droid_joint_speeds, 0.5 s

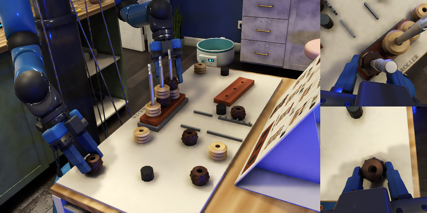R joints 22 2 95 24 -74 -47, 536 -310 37, 50 21 -84, 38 -92 0, 44. L joints -19 -8 116 8 -76 -15, 462 47 94, 44 -31 -84, -57 -82 0, 52. Torso joints 780. Base. Camera 1149 -620 559, -64 58 -50, 70 71 -7

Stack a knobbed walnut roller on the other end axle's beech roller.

[-0.15, -0.01, 0.41, 0.04, -0.42, 0.06, 0.64, 0.07, -0.16, 0.28, 0.03, -0.13, -0.05, 0.45, 0.000, 0.000, 0.000, 0.000]
